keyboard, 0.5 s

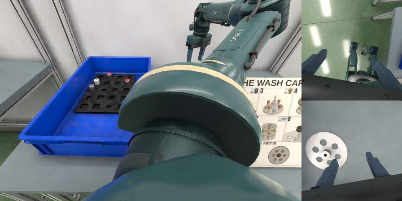R 227 302 653, 1 100 1, 89 -2 45, 64. L -376 69 -194, 0 100 0, 31 0 95, 110. Base. Head -72 42. Camera 476, 0 67 74, 100 0 0

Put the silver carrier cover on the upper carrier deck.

R> a36 f27 s28 q10
